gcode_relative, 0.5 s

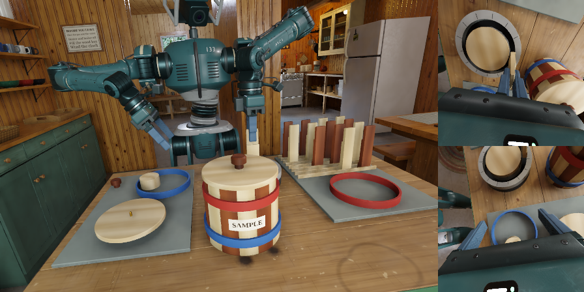R 441 -118 171, 0 55 -84, 100 1 0, 110. L 518 129 176, 1 -1 -100, 100 0 1, 8. Base. Camera 1155 -17 372, -95 7 -32, 10 99 -8

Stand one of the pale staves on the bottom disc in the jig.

T2 G91 G1 X-0.2 Y-0.3 Z-7.5 A0.0 B0.0 C0.0 S0.0
